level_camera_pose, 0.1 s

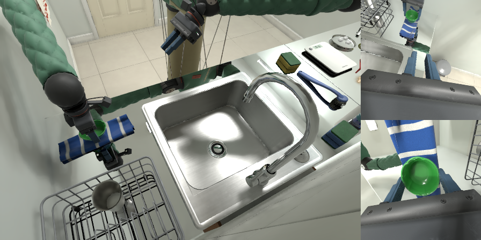R -281 588 339, 0 100 0, 50 0 -87, 74. L -29 425 587, -68 59 -44, -54 0 84, 20. Camera 806, 4 83 55, 100 -4 0
R430647335500600500550500413074 L493606397432559456446500584020

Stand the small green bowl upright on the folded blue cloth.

R429649335500600500550500413068
